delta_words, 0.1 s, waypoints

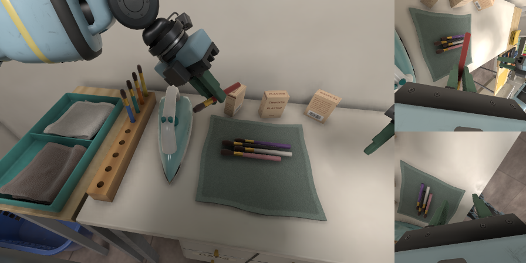R 327 272 173, 0 100 0, 49 0 -87, 56. L 39 247 312, 64 77 -9, 66 -60 -44, 11. Base. Head 9 49. Camera 1283, 0 75 66, 100 0 0

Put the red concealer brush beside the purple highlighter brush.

R left 1 tipaway 0 L right 18 down 10 away 2 tipaway 5 cw 7 tipleft 1 close 4 B500499500 E501500
